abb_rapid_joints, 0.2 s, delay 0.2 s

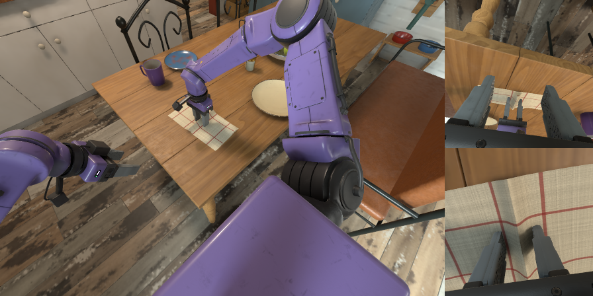R joints 132 36 16 95 114 57 -90, 522 -335 773, 0 0 -100, 99 10 0, 36. L joints 70 33 116 112 -69 -93 18, 455 -20 899, 9 -52 -85, 99 13 3, 61. Torso joints 631. Camera 99 -49 1334, 39 -38 -84, -69 -72 0
T_ROB_R: MoveAbsJ [132.0,36.0,15.9,95.3,114.3,57.4,-89.9], vmax, fine, tool0;
T_ROB_R: g_MoveTo 35.6;
T_ROB_L: MoveAbsJ [70.1,33.5,115.6,111.9,-69.3,-92.6,18.0], vmax, fine, tool0;
T_ROB_L: g_MoveTo 60.8;
Set_torso [631.5];

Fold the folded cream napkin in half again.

T_ROB_R: MoveAbsJ [130.8,27.1,21.8,100.4,115.5,54.0,-76.1], vmax, fine, tool0;
T_ROB_L: MoveAbsJ [70.2,33.4,115.6,111.8,-69.2,-92.6,18.0], vmax, fine, tool0;
